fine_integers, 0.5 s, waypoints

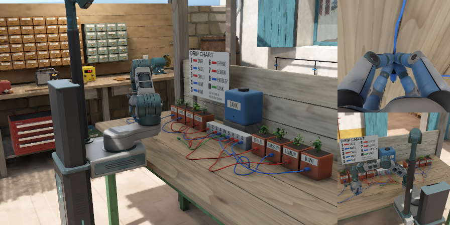R 369 488 912, 0 0 -100, 85 -52 0, 5, tips 0 -11 159, 12 0 160, 0 13 159, -12 0 159. Base. Camera -435 -1427 1466, 45 86 -24, 88 -48 -3
36895,48798,91210,27423,15310,-23,480,0,-1063,15943,1197,0,15955,0,1316,15908,-1240,0,15946,0,0,0

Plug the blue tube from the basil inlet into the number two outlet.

45632,36488,93818,21939,22241,238,0,0,-189,15531,71,0,15381,0,327,15413,-156,0,15443,4,0,-3
